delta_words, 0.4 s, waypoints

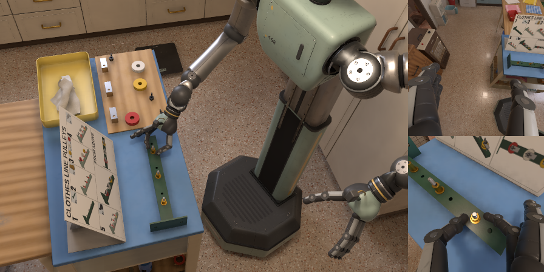R -100 1393 871, -42 72 -56, -82 -4 57, 27, tips 0 -23 144, 23 90 139, 0 22 146, -23 91 138. L 357 964 398, -68 68 -28, -32 7 94, 126, tips 0 76 145, 23 -74 147, 0 -74 147, -23 -74 147. Base. Camera 1431, 6 83 56, 100 -7 0

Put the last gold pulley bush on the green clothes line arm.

R up 31 away 1 tipaway 0 open 6t500496501i500512491m500501500r500511491 L right 0 B500500500
